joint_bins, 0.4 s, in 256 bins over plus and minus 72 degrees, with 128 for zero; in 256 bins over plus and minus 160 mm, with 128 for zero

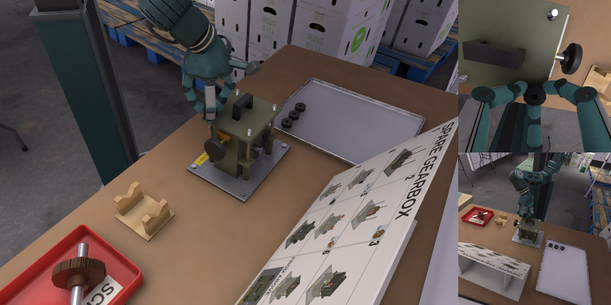R joints 84 16 87 41 -112 84, 187 -358 165, 0 0 -100, -91 -42 0, 25, tips 0 -20 152, 19 11 152, -18 10 152. Torso joints 817. Base. Camera 120 -893 571, 14 69 -70, 98 -19 1

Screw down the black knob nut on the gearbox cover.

128 118 142 124 158 171 16 128 133 125 123 125 124 132 125 124 128 128 128 128
